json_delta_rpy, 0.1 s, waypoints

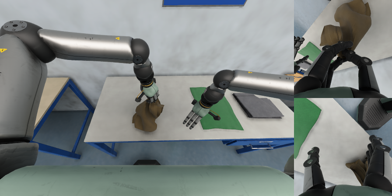R 420 -303 1006, 1 0 -100, -70 71 -1, 126, tips 0 -75 145, 23 74 147, 0 74 147, -23 74 147. L 481 -29 1114, 9 -18 -98, 65 76 -8, 0, tips 0 5 140, 23 14 139, 0 -8 149, -23 12 140. Base. Head 0 52. Camera 131 -2 1576, 61 0 -79, 0 -100 0

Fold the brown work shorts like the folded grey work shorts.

{"right": {"position": {"x": 0.2, "y": 1.2, "z": 0.3}, "rotation": {"roll": 0.0, "pitch": -0.1, "yaw": 0.0}}, "left": {"position": {"x": 10.0, "y": 20.0, "z": 60.0}, "rotation": {"roll": -1.6, "pitch": -1.7, "yaw": -2.4}, "thumb": {"thumb_x": 0.0, "thumb_y": -17.2, "thumb_z": -10.1}, "index": {"index_x": 0.0, "index_y": -0.1, "index_z": 0.3}, "middle": {"middle_x": 0.0, "middle_y": 24.6, "middle_z": -11.9}, "ring": {"ring_x": 0.0, "ring_y": 2.2, "ring_z": -1.7}}, "base": {"forward": 0.2, "left": 0.4, "turn_left": 0.0}, "head": {"pan": 0.1, "tilt": -0.1}}
